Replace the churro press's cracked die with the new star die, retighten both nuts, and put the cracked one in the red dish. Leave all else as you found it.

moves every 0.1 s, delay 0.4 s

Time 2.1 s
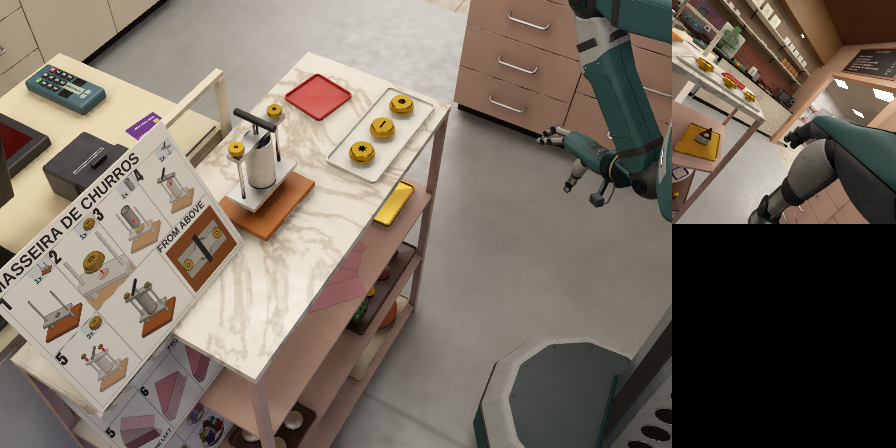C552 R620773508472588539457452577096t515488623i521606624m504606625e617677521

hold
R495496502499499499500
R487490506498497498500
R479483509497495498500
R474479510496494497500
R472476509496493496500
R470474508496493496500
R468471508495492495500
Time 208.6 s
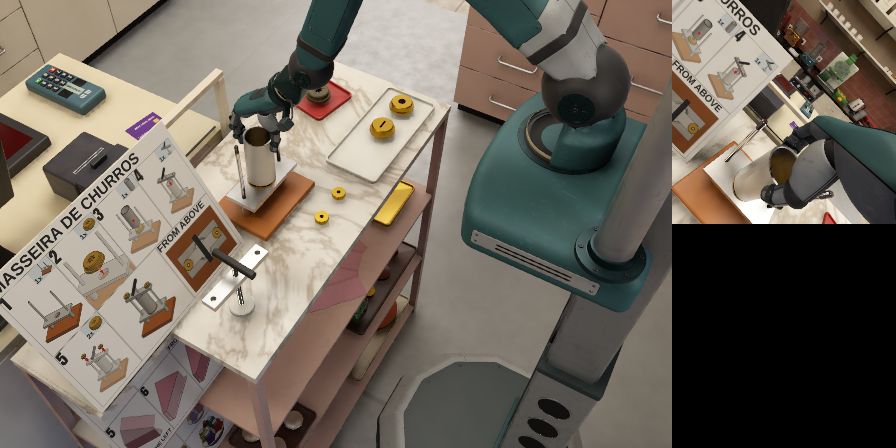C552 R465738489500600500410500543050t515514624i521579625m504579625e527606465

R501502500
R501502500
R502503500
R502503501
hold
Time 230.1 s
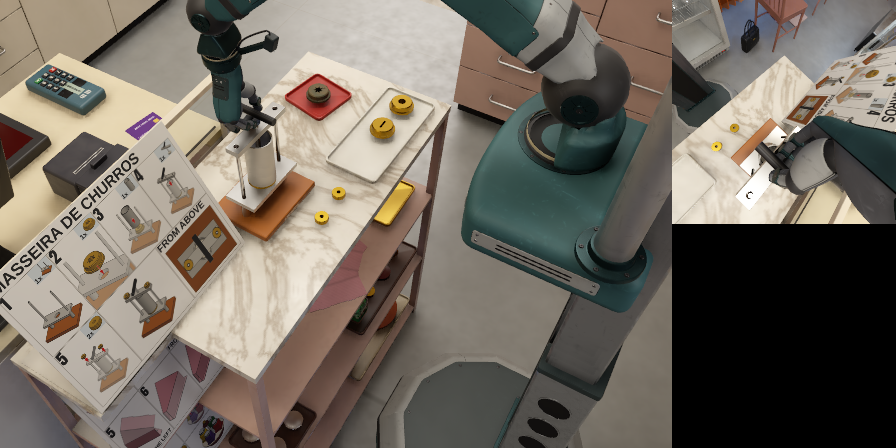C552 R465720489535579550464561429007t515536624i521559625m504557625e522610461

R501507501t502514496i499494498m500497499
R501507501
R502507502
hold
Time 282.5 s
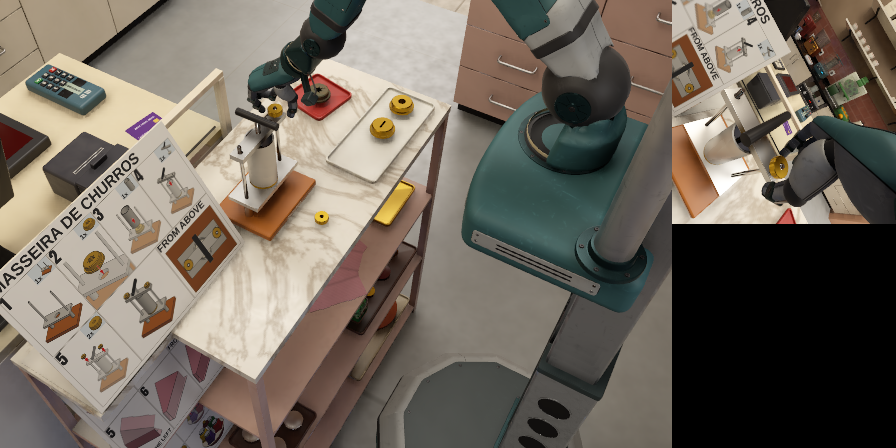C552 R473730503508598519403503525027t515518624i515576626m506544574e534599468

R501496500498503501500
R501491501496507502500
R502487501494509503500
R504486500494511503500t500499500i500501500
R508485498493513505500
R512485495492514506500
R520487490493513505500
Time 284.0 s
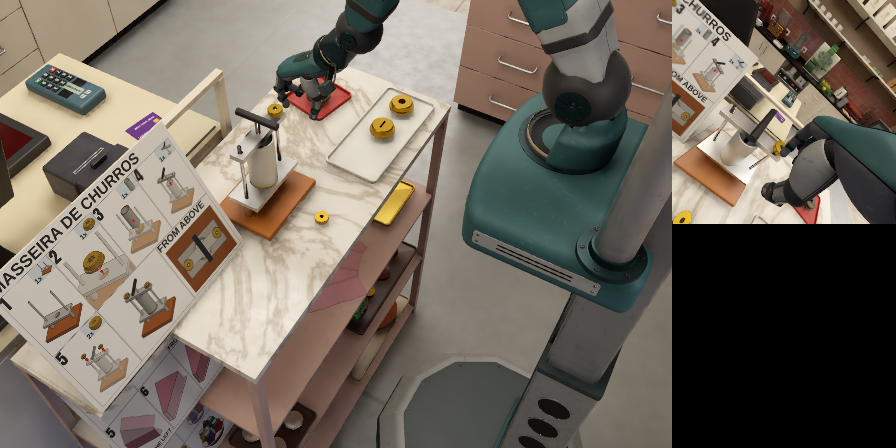C552 R487722494499600500415499553028t515517624i515577626m506544574e545589463

R504536483500497500500
R503537484500497500500
R502537486500497500500
R501536490
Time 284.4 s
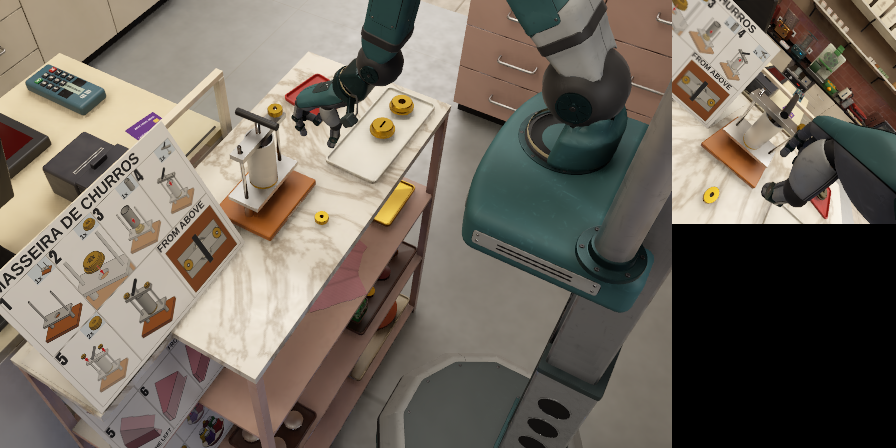C552 R494733485500600500413500550028t515517624i515577626m506544574e538595465

R501536494500498500500
R500534496
R499532497
R499528498
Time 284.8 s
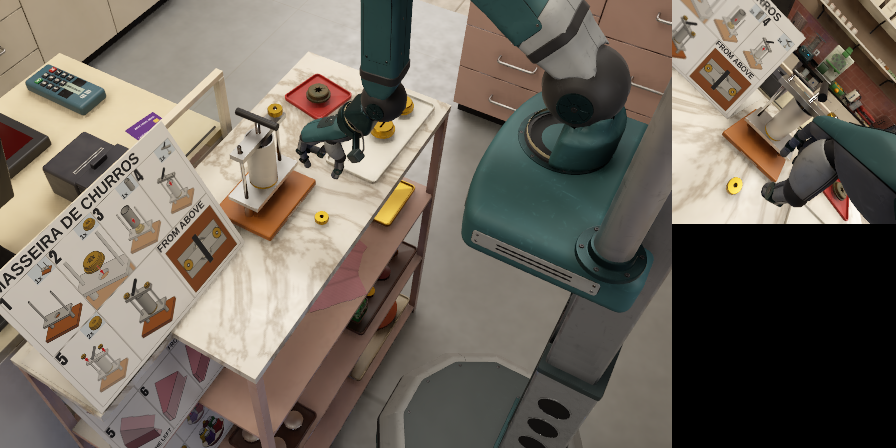C552 R495748479500600500411500546028t515517624i515577626m506544574e527607468

R499527498
R499523499
R500520500
R500511500
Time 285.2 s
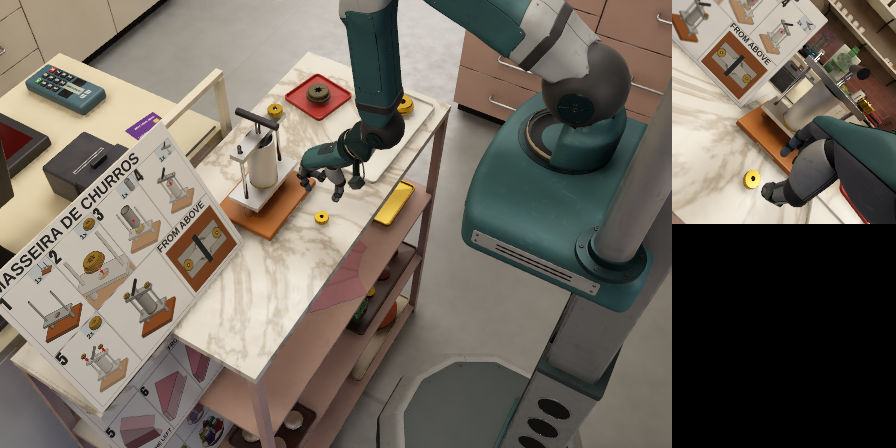C552 R495762477500600500410500544028t515517624i515577626m506544574e519621470

R500504500
hold
hold
R500505500
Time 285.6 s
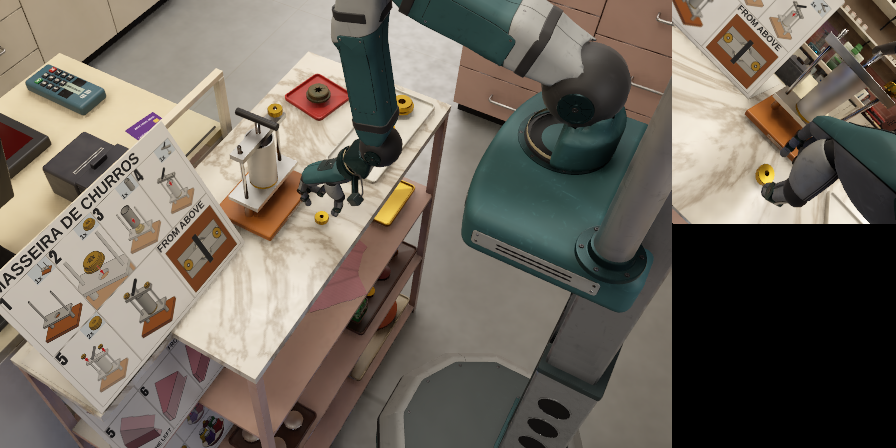C552 R495772477500600500410500544028t515517624i515577626m506544574e515631472

R500509499t500502500i500498500
R500512499t500501500
R500511499
R500509500t500505499i500495499m500500499
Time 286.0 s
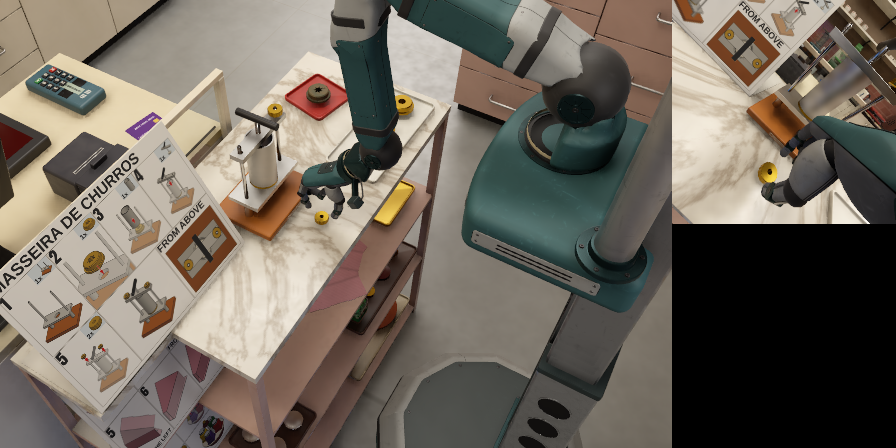C552 R495773477499600500410500544028t515517624i515577626m506544574e514633472

R501506500t500501500i500499500m501500500
R501504500m501500500
R500502500m500500501
hold
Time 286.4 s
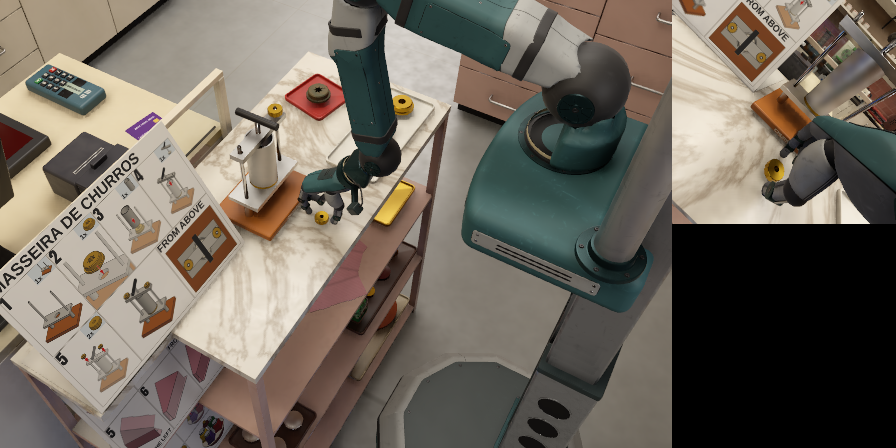C552 R495778477499600500410500544026t516518624i515575626m506544574e513637472

Rm499500500
Rt500505500i500494500
hold
Rt500505500
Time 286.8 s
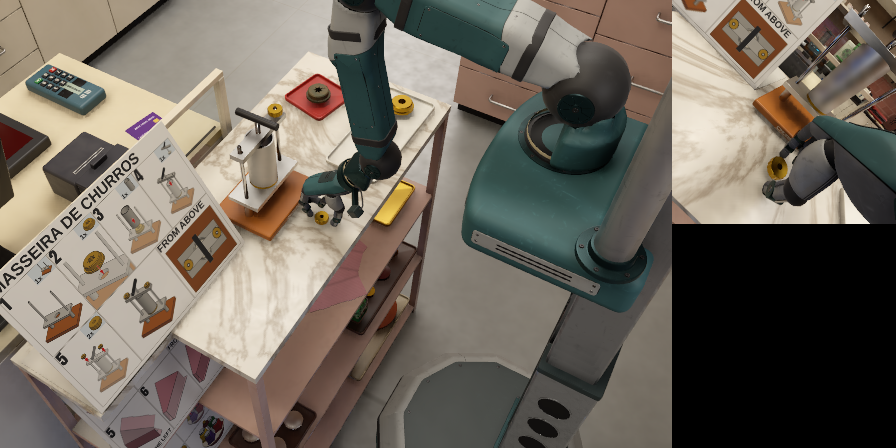C552 R495779477499600500410500544025t515519624i515574626m506544575e513639472

Rt500504500i500494500
Rt500504500i500494500
Rt500504500i500494500
Rt499500500
Rt500504499i500494498m500500499
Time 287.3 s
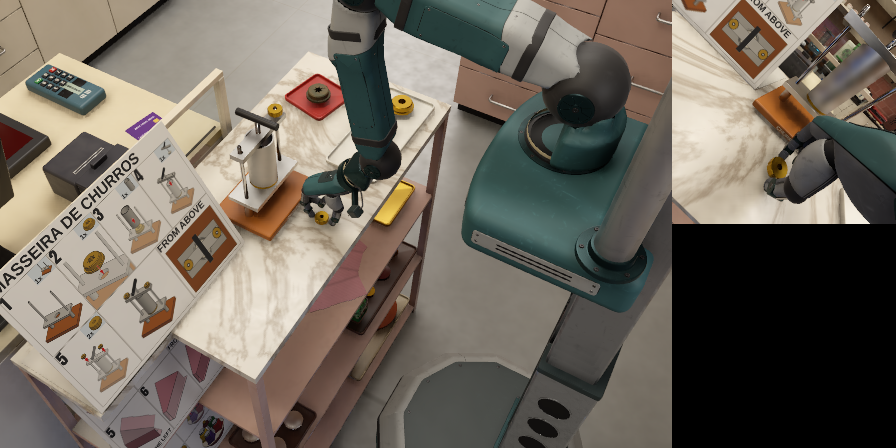C552 R495779477499600500410500544018t516523624i516569626m506543574e513639472

Rt500508498i501490497m500500497
Rt501513497i502488496
Rm500500497
Rt501513497i502488497m500500497
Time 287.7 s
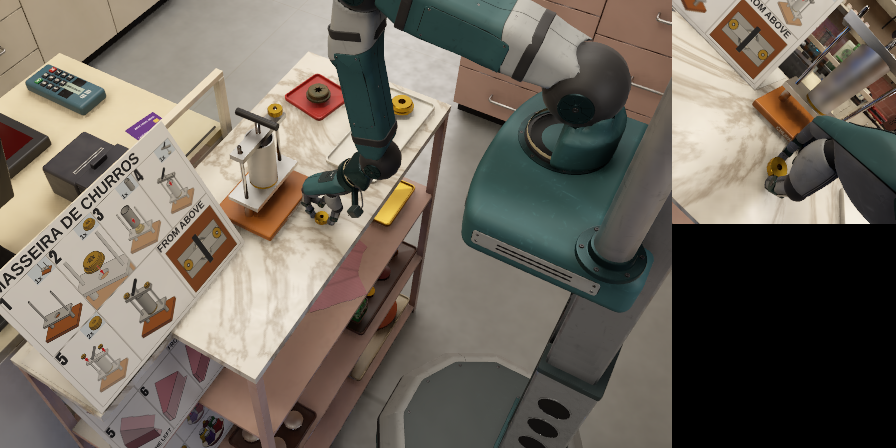C552 R495779477499600500410499544014t515525625i515566626m506543574e513639472

Rm500500497
Rm500500497
hold
R500495500m500500497
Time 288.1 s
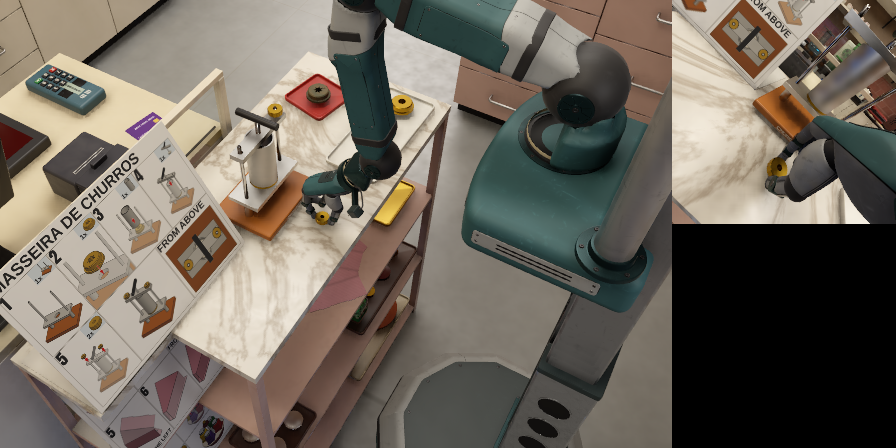C552 R495779477499600500410500544013t515526624i516564625m506544571e513639472

R499486500500499500500
R499477499i501488496m500500497
R499472498500499500500
R498469496500499500500m500501497
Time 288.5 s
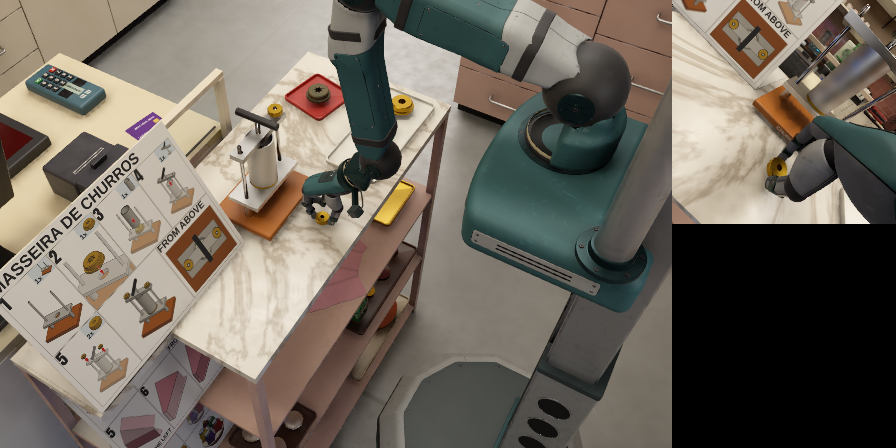C552 R495779477499600500410500544013t515526624i516564626m506544568e513639472

R496466493500498500500
R494462490500497500500
R492461487500496500500
R491459486500495500500
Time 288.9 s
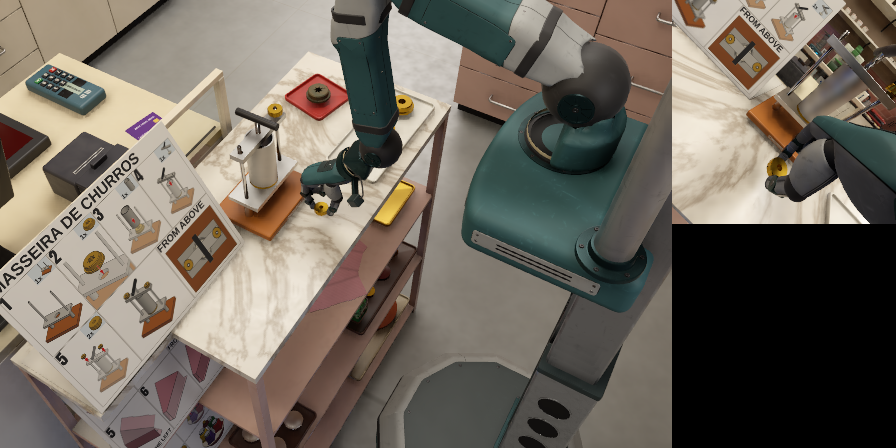C552 R495770476499600500410499543012t515526624i516564625m506544565e515631471

R491458486500495500500
R489456487500496500500
R485453488499496499500
R481452491500496499500
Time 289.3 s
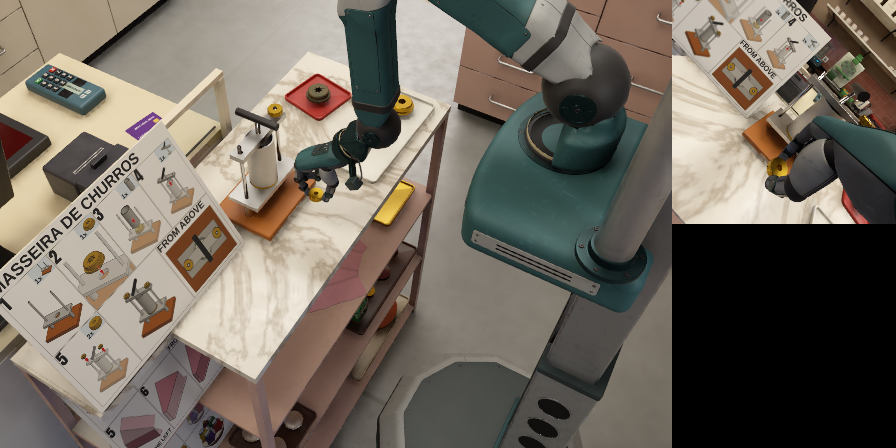C552 R492754472499600500408499539013t515526624i515564625m506545563e520616465

R480454493500497500500
R478462499500498500500
R476472505
R473482511
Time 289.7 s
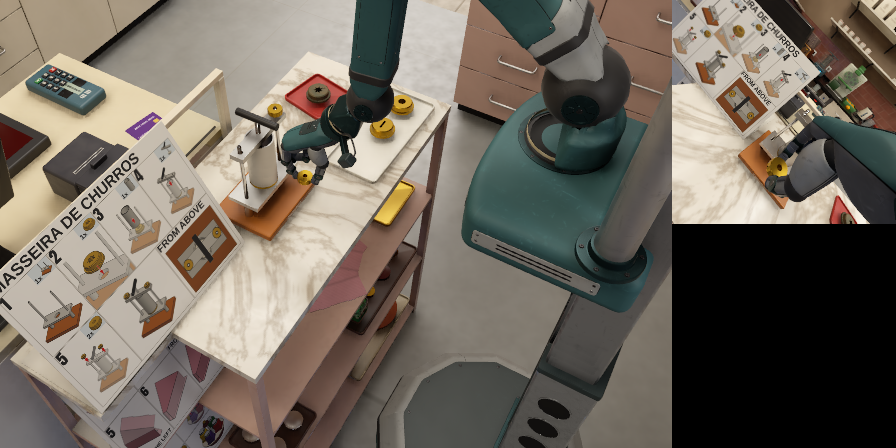C552 R487736467500600500406500533013t515526624i515564625m506545563e530599457

R468487515500501500500
R466491516
R467496515500501500500
R471500514500501501500
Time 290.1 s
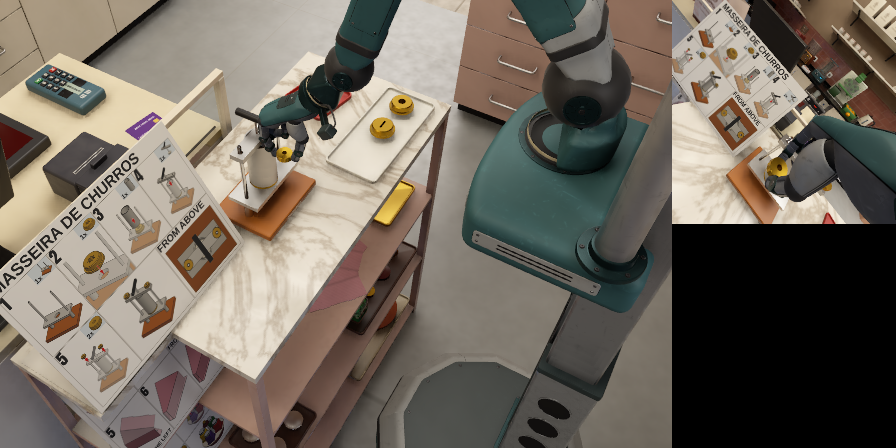C552 R478722468500600500405500531013t515526624i515564625m506545563e540589452

R476504512500501501500
R482504510
R489503506
R496501503
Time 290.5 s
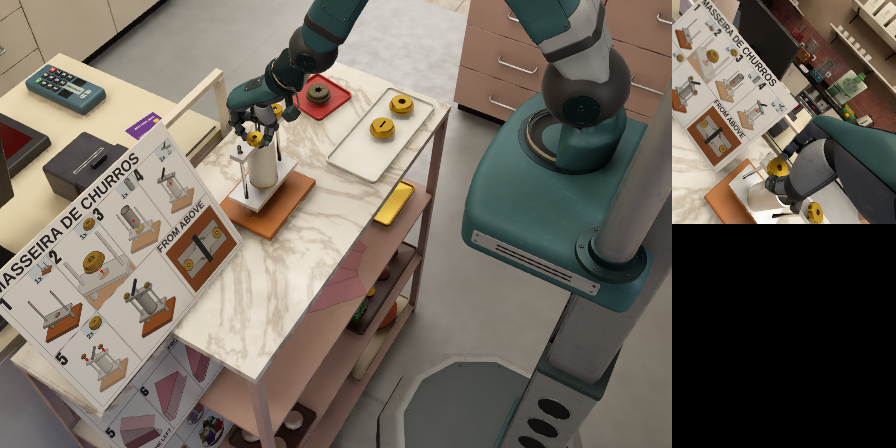C552 R465719474500600500405500532013t515526624i515564625m506545563e538591453

hold
hold
hold
hold
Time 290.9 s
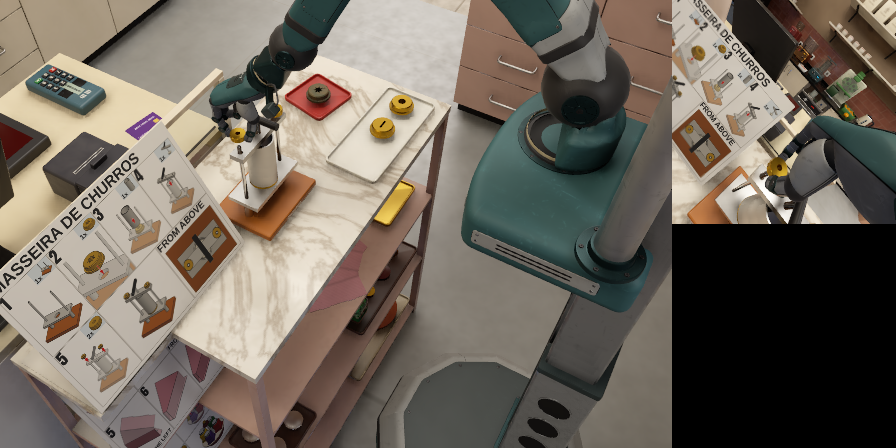C552 R458721477500600500405500533013t515526624i515564625m506545563e534595455

R499504501
R499507501
R499508500
R500507500
R500506500
R500505500
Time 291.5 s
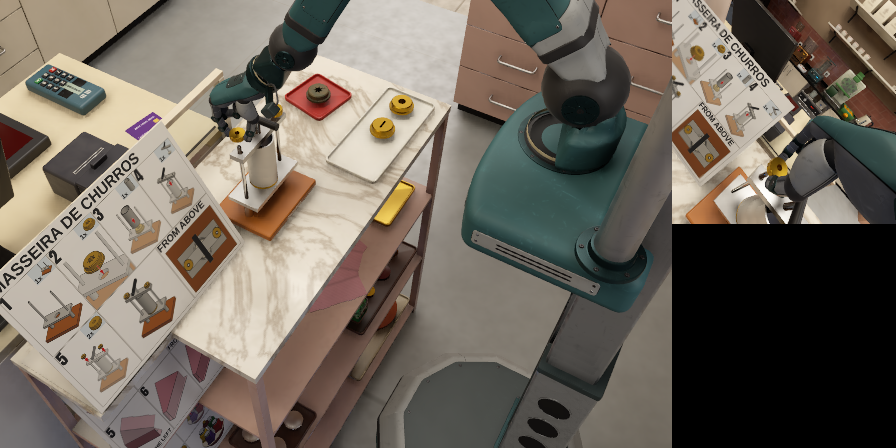C552 R458721477499600500405499533013t515526624i515564625m506545563e533595455

R500504500
R500504500
R500503501
R500503501
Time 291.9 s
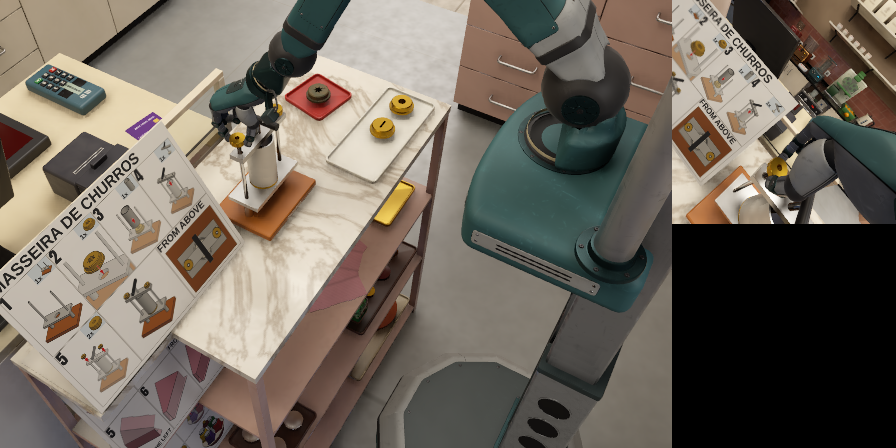C552 R458724477499600500405499533013t515526624i515564625m506545563e531597456

R500504501
R500503500
Ri501490497
hold
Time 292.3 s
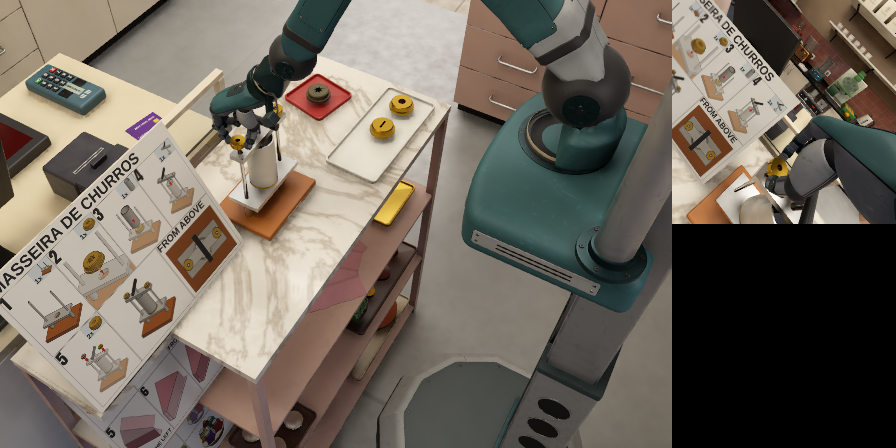C552 R458725477499600500405499533013t515526624i515563625m506545563e530598456

hold
R500501500
R500502500
R500503500
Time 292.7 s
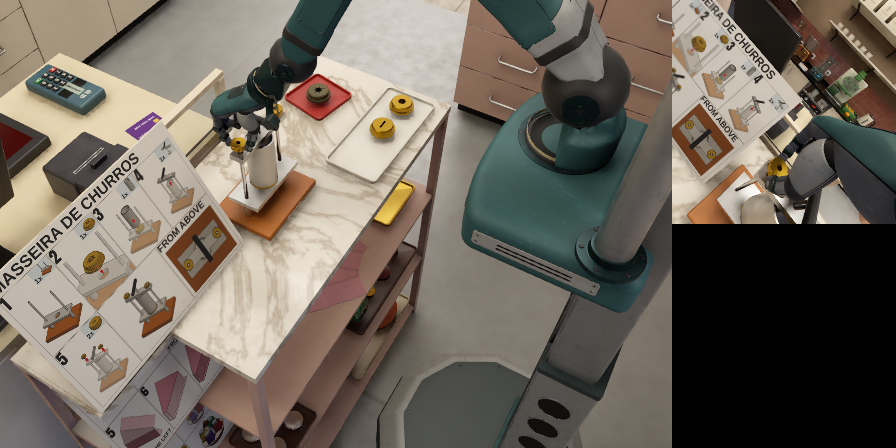C552 R458727477499600500405499533013t515526624i515563625m506545563e530599456

R500503500
R500503500
R500503501
R500503501
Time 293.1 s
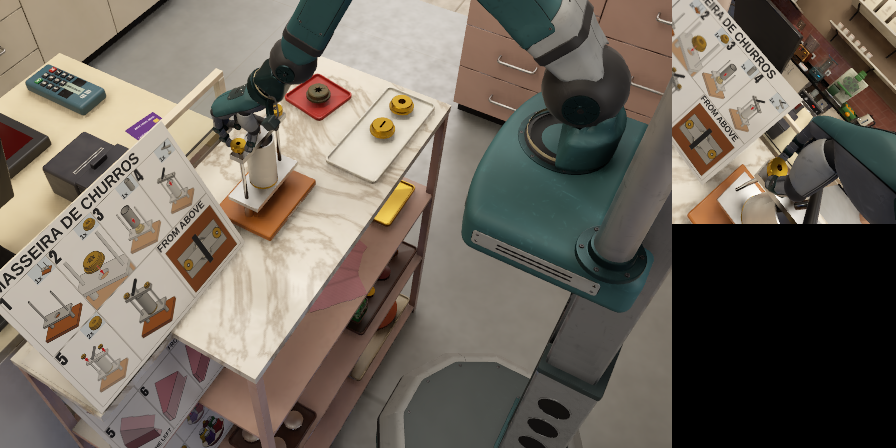C552 R458727477499600500405499533013t515526624i515564625m506545563e529599456

hold
hold
R500502501497504500500
R500502502494508501500
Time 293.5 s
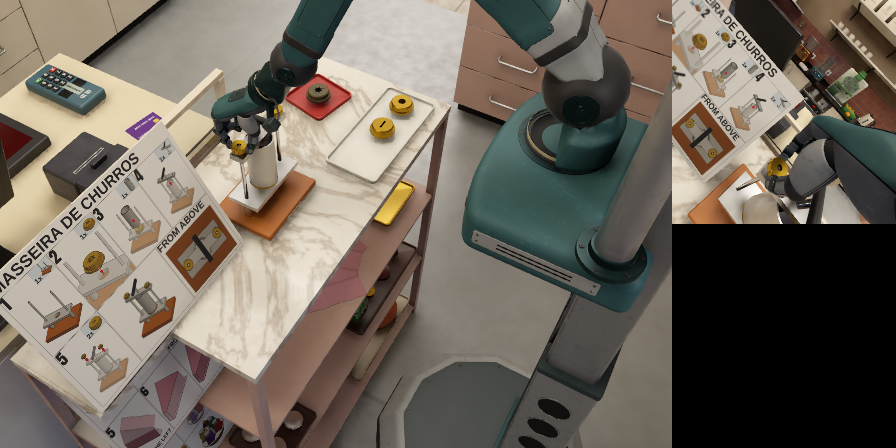C552 R458728477499600500405499533013t516526624i515564625m506545563e529600457

R500502502492512502500
R500502502491513502500
R501502503491514503500
R501502503491514503500
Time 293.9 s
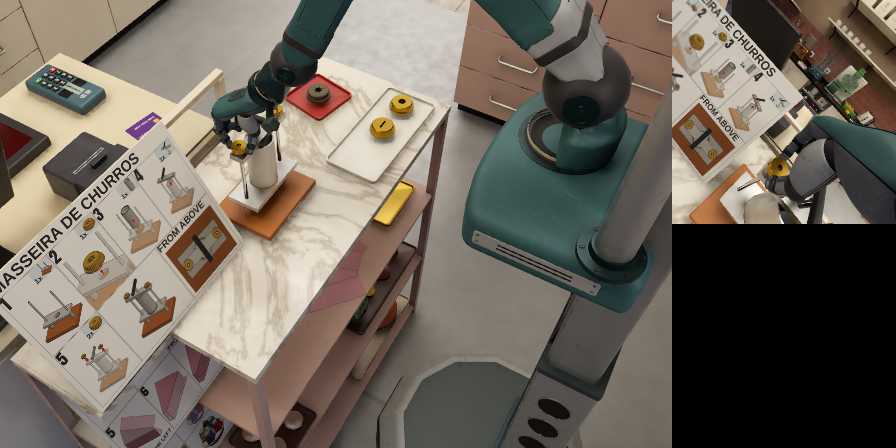C552 R458728477499600498407500536013t515526624i515564625m506545563e529600457

R501502502492513503500
R500502502493510503500
R500502502496506502500
R500502501
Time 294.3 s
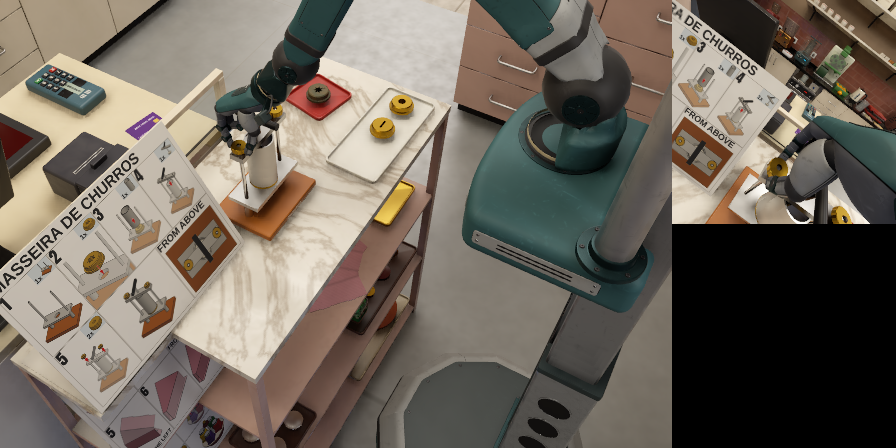C552 R458728478494599487415502552013t515526624i515563625m506545563e529600458

hold
hold
R500501500501499499500t501507499i501495499
R500500500502497499500t499500500i500499500
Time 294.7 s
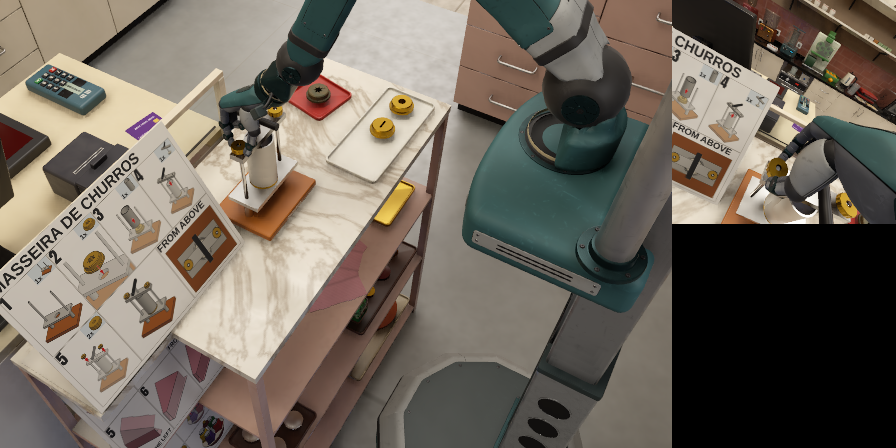C552 R458728478489597480421503562013t515525624i515563625m506545563e529600458

R500500500503495498500t500498500i500502500
R500500499505492497500t500500499i500501500
R501500498506490497500t500498500i500502500
R502500497508488497500t500499500i500501500
R503500496508487497500t500488500i500515500m500500502
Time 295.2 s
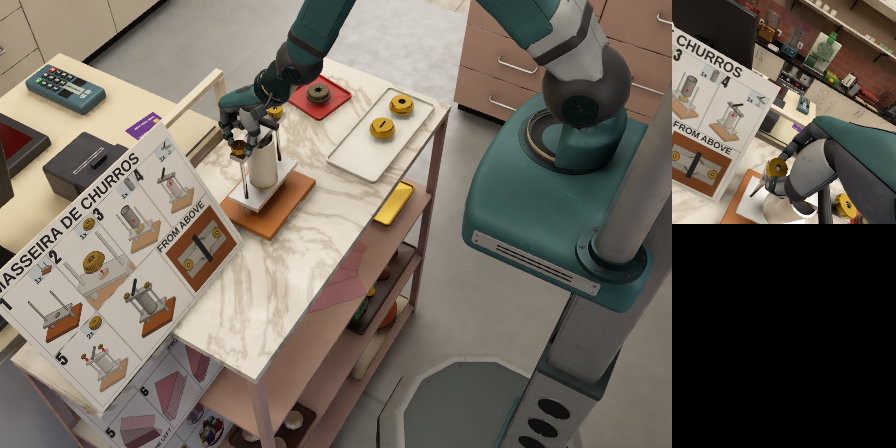C552 R458728478490598481420503560014t515525625i515563625m506545563e529600458

R504500495508487498500t500495500i500510500m500499506
R505500495508489498500t500485500i500520499m500498508
R506500496506491499500t500484500i500519500m500499507
R508500495504494499500t501485500i500515500m500500506
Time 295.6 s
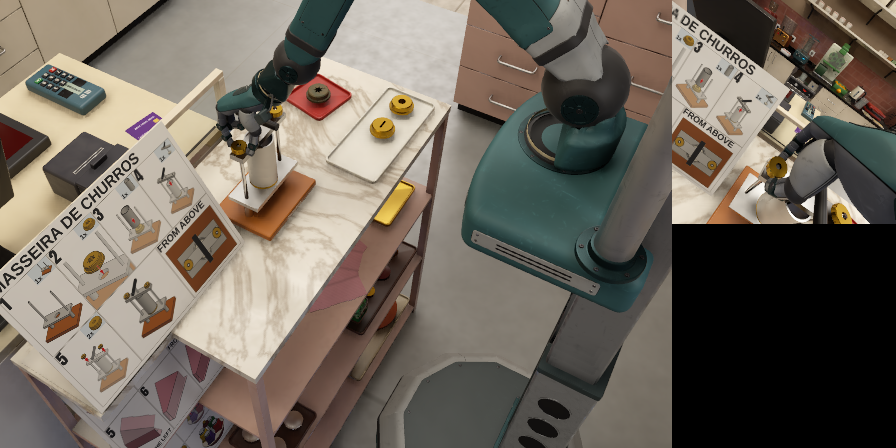C552 R458728478495599488413502549018t514523624i515566625m506545563e529600458

R510500494
R510500496i500501500
R509500499
R508501503500501500500
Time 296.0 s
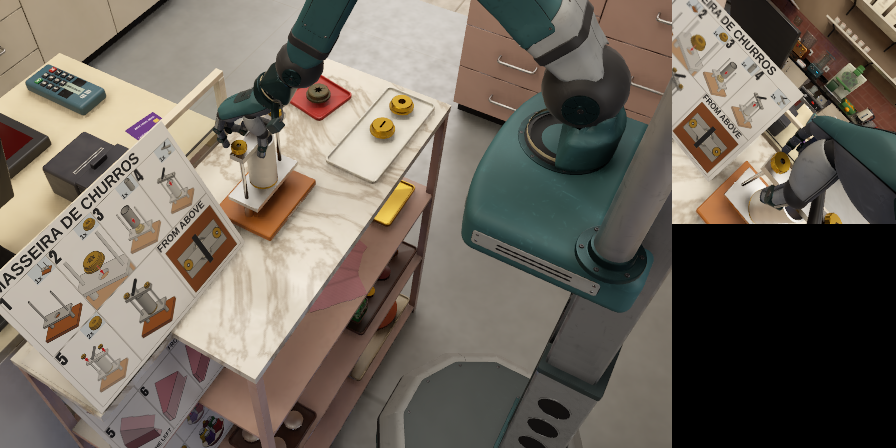C552 R460729476499600499406500535041t514509625i515587625m506543570e530599456

R507501505500502500500
R508501506500502500500i500498500
R510500505500502500500i500497500
R511500502
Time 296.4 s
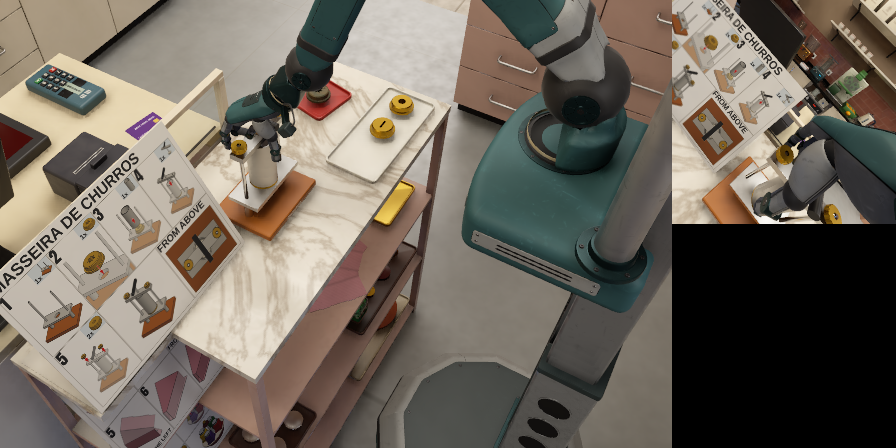C552 R464729475500600500405500532053t515500624i515594625m506543574e531597456

R511500500500501500500i500494501
R511499497i501493501
R510499494i501492501
R508499491500499500500i502492501
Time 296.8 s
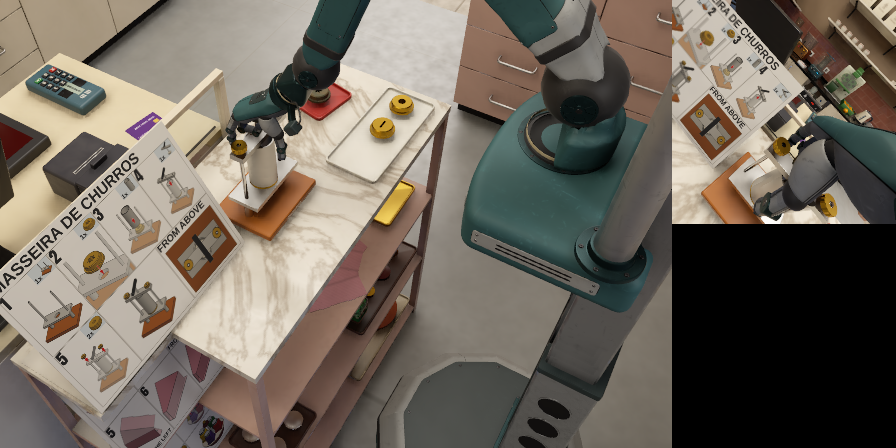C552 R467729477499600500406499535055t515500624i515597625m506543574e532597457

R506500489500498500500
R502500488500497500500i503496501
R499500488i503499501
R496500489500497500500i503501501
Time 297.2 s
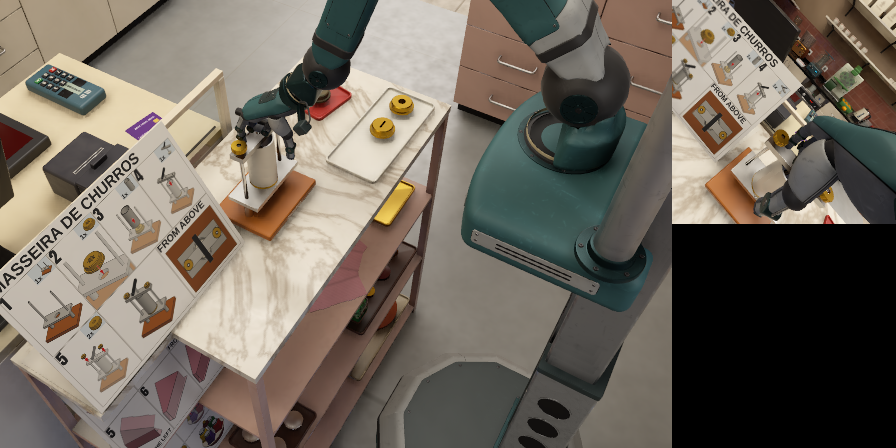C552 R471729477499600500407499536054t515500624i513595625m506543574e533596457

R494500490500497500500i502504501
R491500492i502506500
R490500494500498500500i501507499
R488500497i501508499
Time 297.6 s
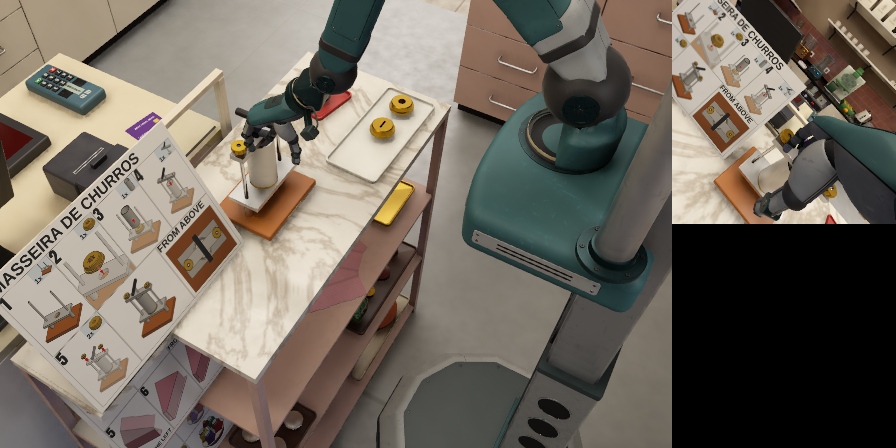C552 R473729473499600500406499534050t515500624i515587626m506543574e534595455

R488500500i500509498
R488500504i499511498
R489500507i499510498
R491500509500501500500i498509498
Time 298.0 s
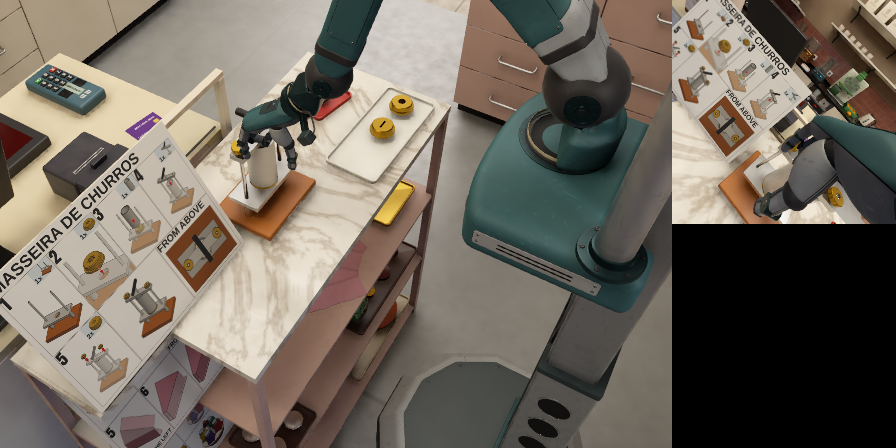C552 R471729470499600500405499531050t515500624i517587627m506543574e533595454

R494499510
R497500511500502500500i497503499
R500500510500502500500i498497501
R502500508500502500500i499495501
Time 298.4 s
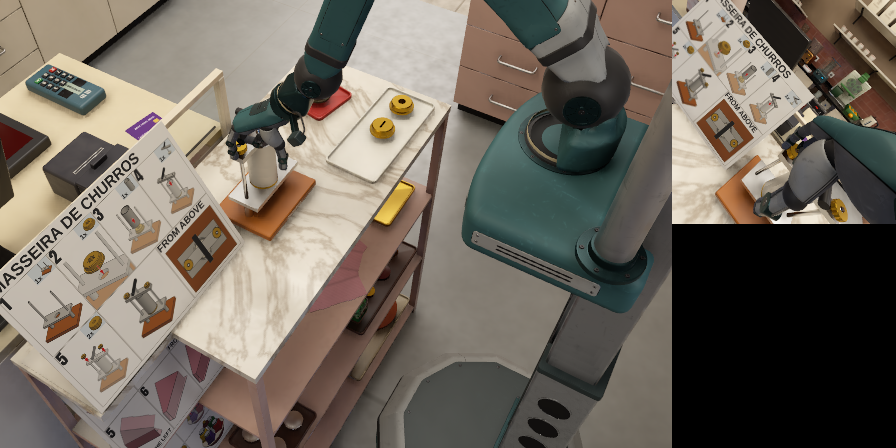C552 R467729470500600500405500530053t515500624i518593626m506543574e531597454

R505499507500502500500i500494501
R508500507500502500500i500494501
R510500505500502500500
R511500502i500493501
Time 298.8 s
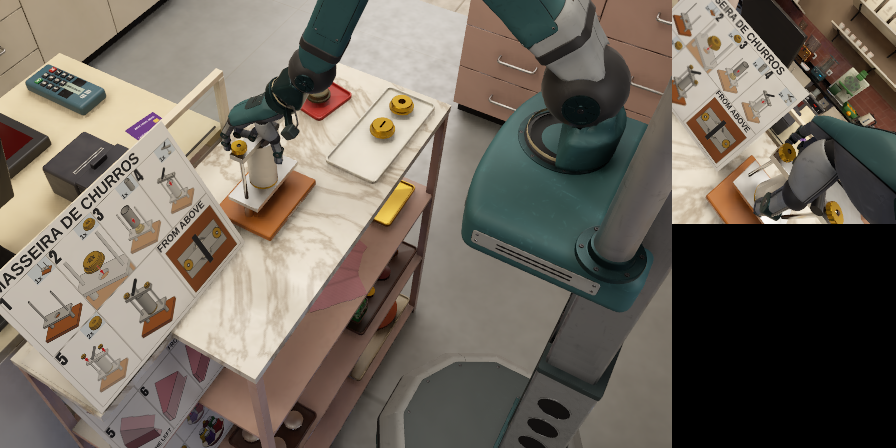C552 R465729474500600500405500532056t515500624i516599624m506543574e531597456

R512499500i500492501
R511500497i500491502
R510500494i501491502
R508500491500499500500
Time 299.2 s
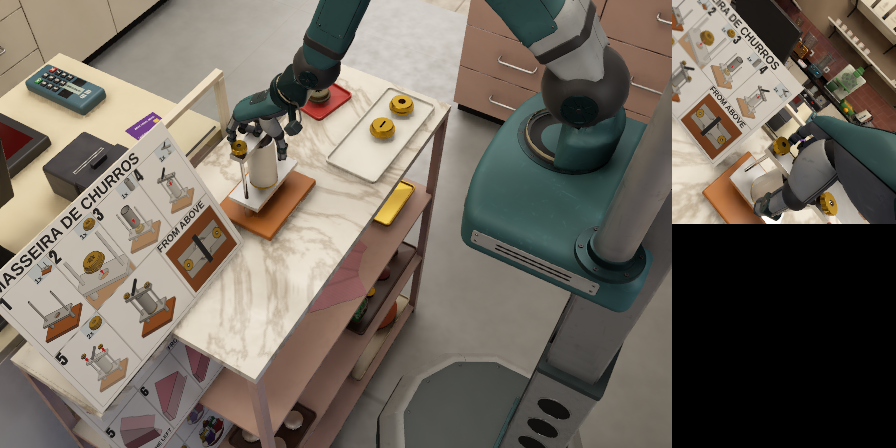C552 R467729477500600500406500535055t515500624i515598625m506543574e532597457

R505499490500498500500i502494501
R502500489i502497500
R499501489500497500500i503500500
R496501490i502503500
